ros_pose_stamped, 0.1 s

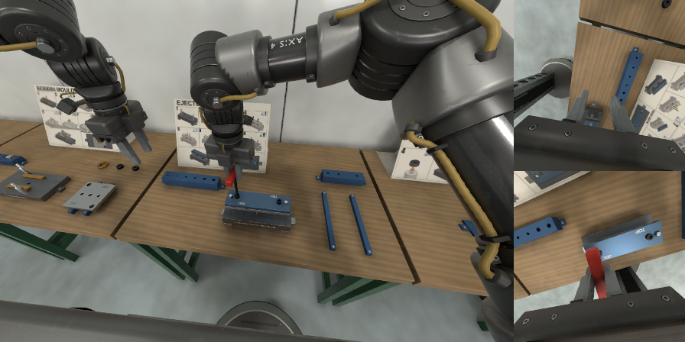R 452 100 219, 1 0 -100, -15 -99 0, 18. L 452 345 284, 0 0 -100, 100 -6 0, 40. Base. Camera 130 7 578, 69 6 -72, 9 -100 0
right_pose: {position: {x: 0.4523, y: 0.0998, z: 0.2194}, orientation: {x: 0.997, y: -0.076, z: 0.003, w: 0.002}}
right_gripper: {position: 0.0176}
left_pose: {position: {x: 0.4520, y: 0.3448, z: 0.2845}, orientation: {x: -0.727, y: -0.687, z: 0.002, w: 0.000}}
left_gripper: {position: 0.0399}
base: {forward: 0.0000, left: 0.0000, turn_left: 0.000}

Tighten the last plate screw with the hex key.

right_pose: {position: {x: 0.4524, y: 0.1001, z: 0.2163}, orientation: {x: 0.987, y: -0.162, z: 0.003, w: 0.002}}
right_gripper: {position: 0.0000}
left_pose: {position: {x: 0.4526, y: 0.3447, z: 0.2843}, orientation: {x: -0.727, y: -0.687, z: 0.002, w: 0.001}}
